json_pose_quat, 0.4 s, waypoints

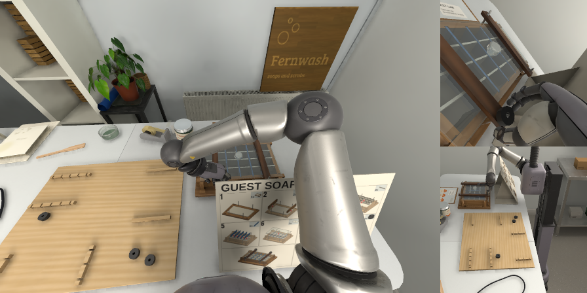R 377 -18 103, 0 0 -100, -1 -100 0, 36, tips 12 15 104, 20 64 105, 6 64 105, -9 34 55. Base. Head -6 49. Camera 129 -9 563, 66 -6 -75, -10 -100 0
{"arm": {"position": [0.377, -0.018, 0.103], "rotation": [0.002, 1.000, -0.004, -0.001], "gripper": 0.036, "thumb": [0.012, 0.015, 0.104], "index": [0.020, 0.064, 0.105], "middle": [0.006, 0.064, 0.105], "ring": [-0.009, 0.034, 0.055]}, "base": [0.000, 0.000, 0.000], "head": [-0.098, 0.850]}

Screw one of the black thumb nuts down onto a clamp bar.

{"arm": {"gripper": 0.022, "thumb": [0.012, 0.022, 0.104], "index": [0.020, 0.055, 0.105], "middle": [0.006, 0.055, 0.105]}}
